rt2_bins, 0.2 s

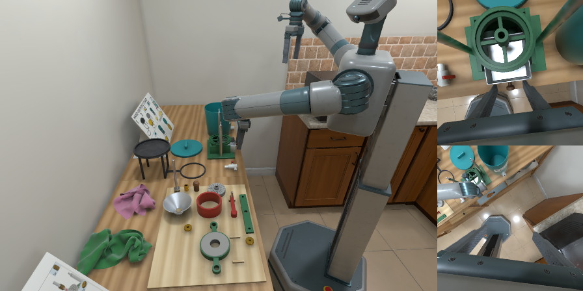R 395 -275 514, 0 0 -100, -19 -98 0, 128. L 590 -46 37, 13 8 -99, 51 -86 0, 70. Base. Camera 93 1114 771, 41 -76 -51, -88 -47 -1

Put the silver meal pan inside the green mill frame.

0 128 128 128 128 128 128 0 137 134 127 131 123 128 116 128 128 128
